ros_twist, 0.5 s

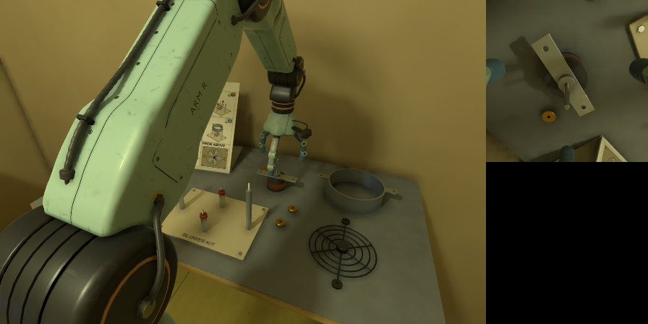R 564 -12 106, -1 0 -100, -51 86 1, 126, tips 0 -71 147, 62 35 147, -61 35 147. Base. Camera -113 -190 526, 78 34 -53, 39 -92 0

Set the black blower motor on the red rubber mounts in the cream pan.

twist: {linear: {x: 0.002, y: 0.003, z: -0.141}, angular: {x: 0.00, y: 0.00, z: 0.00}}
gripper: {position: 0.107}
thumb: {thumb_x: 0.000, thumb_y: 0.006, thumb_z: 0.001}
index: {index_x: -0.017, index_y: -0.009, index_z: 0.000}
middle: {middle_x: 0.017, middle_y: -0.009, middle_z: 0.000}
cmd_vel: {linear: {x: 0.000, y: 0.000}, angular: {z: 0.000}}
